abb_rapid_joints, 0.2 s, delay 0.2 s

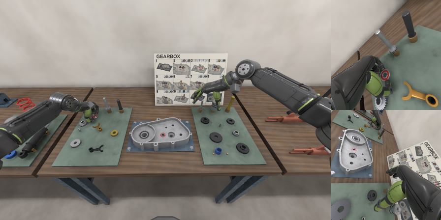R joints 82 43 -77 75 102 -64 -34, 585 -195 123, 0 0 -100, 50 87 0, 96, tips 15 -12 123, 21 106 124, 4 106 125, -13 107 122, -28 104 102. L joints 63 52 -68 66 69 -49 10, 618 394 -4, -3 0 -100, -100 8 3, 18, tips 18 -24 106, 17 -69 107, 6 -45 65, -10 -41 58, -21 -41 53. Torso joints 330. Base. Head 0 43. Camera 106 0 536, 73 0 -68, 0 -100 0
T_ROB_R: MoveAbsJ [82.3,43.5,-77.1,74.7,102.1,-64.2,-33.7], vmax, fine, tool0;
T_ROB_R: g_MoveTo 96.0;
T_ROB_R: Set_thumb [15.0,-12.0,123.1];
T_ROB_R: Set_index [21.1,105.7,124.2];
T_ROB_R: Set_middle [4.0,106.2,125.3];
T_ROB_R: Set_ring [-12.5,106.7,121.6];
T_ROB_R: Set_little [-28.1,104.4,102.2];
T_ROB_L: MoveAbsJ [63.2,52.1,-68.0,66.3,69.5,-48.8,9.8], vmax, fine, tool0;
T_ROB_L: g_MoveTo 18.0;
T_ROB_L: Set_thumb [17.5,-23.9,106.3];
T_ROB_L: Set_index [17.1,-69.1,107.0];
T_ROB_L: Set_middle [6.4,-44.7,65.2];
T_ROB_L: Set_ring [-9.6,-40.7,58.5];
T_ROB_L: Set_little [-21.3,-40.9,52.5];
Set_torso [330.2];
Set_base [0.0,0.0,0.0];
Set_head [0.0,43.0];

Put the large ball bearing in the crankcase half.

T_ROB_R: MoveAbsJ [82.4,43.5,-77.1,74.8,102.1,-64.2,-33.6], vmax, fine, tool0;
T_ROB_R: Set_thumb [14.9,-11.9,123.1];
T_ROB_L: MoveAbsJ [64.0,52.7,-67.7,67.4,69.5,-50.2,10.1], vmax, fine, tool0;
T_ROB_L: g_MoveTo 3.1;
T_ROB_L: Set_thumb [17.5,-26.6,105.2];
T_ROB_L: Set_index [18.1,-65.1,106.7];
T_ROB_L: Set_middle [6.4,-44.7,65.1];
T_ROB_L: Set_ring [-9.7,-41.2,58.0];
T_ROB_L: Set_little [-20.8,-40.6,52.8];
Set_base [-0.2,-0.2,0.0];
Set_head [0.1,43.0];
